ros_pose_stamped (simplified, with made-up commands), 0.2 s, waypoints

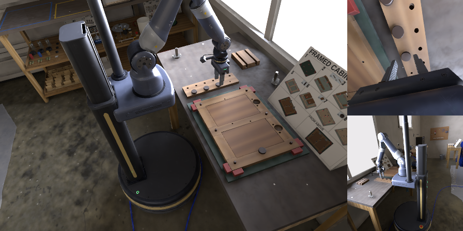R 429 -14 54, -1 0 -100, 1 100 0, 46. Base. Camera -22 -867 846, 14 66 -74, 94 -31 -10
pose: {position: {x: 0.4292, y: -0.0138, z: 0.0535}, orientation: {x: -0.005, y: -1.000, z: 0.002, w: 0.003}}
gripper: {position: 0.0464}
base: {forward: 0.0000, left: 0.0000, turn_left: 0.000}

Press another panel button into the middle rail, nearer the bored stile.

pose: {position: {x: 0.4294, y: -0.0104, z: 0.0502}, orientation: {x: -0.005, y: -1.000, z: -0.001, w: 0.002}}
